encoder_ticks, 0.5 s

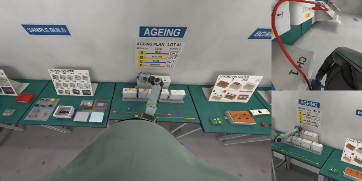R joints 22 26 74 63 -66 -140, 797 -86 974, 89 -3 -45, 5 100 3, 2, tips 23 41 129, 24 72 131, 8 52 81, -14 50 72. Torso joints 706. Base. Camera 103 -1 1676, 58 -1 -81, -2 -100 0
2293,2341,2889,2764,1302,451,2,23,41,129,24,72,131,8,52,81,-14,50,72,706,0,0,2048

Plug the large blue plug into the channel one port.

2302,2358,2866,2772,1271,427,1,23,44,128,24,69,130,8,52,81,-14,50,72,706,0,0,2048
